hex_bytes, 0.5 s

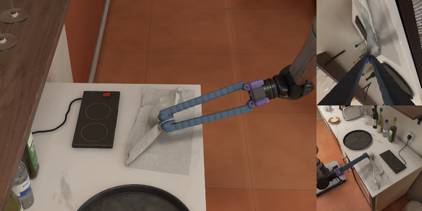R 17 1059 1139, -96 20 -21, 28 74 -61, 2. Camera 2085, -1 66 75, 100 1 0

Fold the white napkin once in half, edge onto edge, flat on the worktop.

869C236E28367BA6B7FAE
